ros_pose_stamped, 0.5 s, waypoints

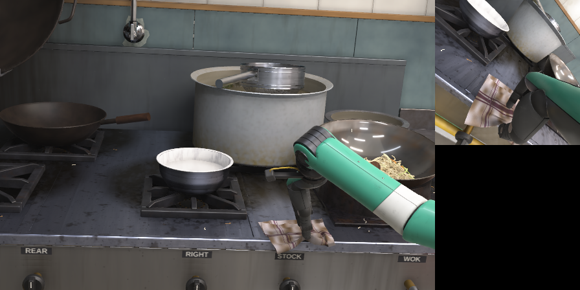R 459 -129 845, -12 -15 -98, 70 -71 3, 23, tips 21 28 153, 22 89 155, 9 55 93. Camera -270 1067 1442, 62 -73 -29, -75 -66 6
pose: {position: {x: 0.4587, y: -0.1294, z: 0.8451}, orientation: {x: 0.922, y: 0.376, z: -0.083, w: 0.048}}
gripper: {position: 0.0233}
thumb: {thumb_x: 0.0213, thumb_y: 0.0280, thumb_z: 0.1533}
index: {index_x: 0.0221, index_y: 0.0886, index_z: 0.1547}
middle: {middle_x: 0.0090, middle_y: 0.0546, middle_z: 0.0929}

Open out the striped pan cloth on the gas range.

pose: {position: {x: 0.4726, y: -0.1379, z: 0.8693}, orientation: {x: 0.922, y: 0.376, z: -0.083, w: 0.048}}
gripper: {position: 0.0352}
thumb: {thumb_x: 0.0213, thumb_y: 0.0196, thumb_z: 0.1533}
index: {index_x: 0.0211, index_y: 0.0959, index_z: 0.1547}
middle: {middle_x: 0.0089, middle_y: 0.0546, middle_z: 0.0930}
